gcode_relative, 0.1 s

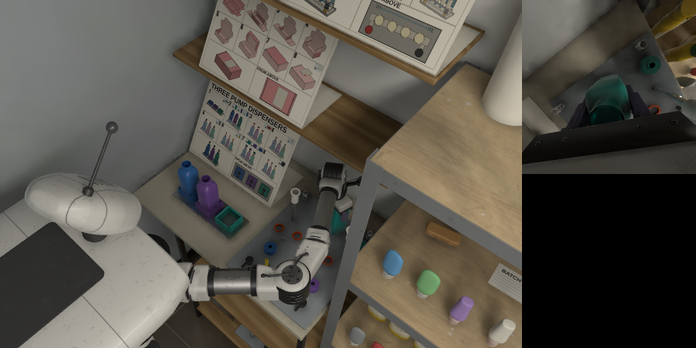R 847 -174 106, 19 -7 -98, -36 -93 0, 56. Base. Camera 5 -603 1423, 46 43 -78, 67 -74 -1

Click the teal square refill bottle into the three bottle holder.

G91 G1 X0.9 Y0.4 Z10.0 A-0.4 B-0.1 C0.5 S45.6
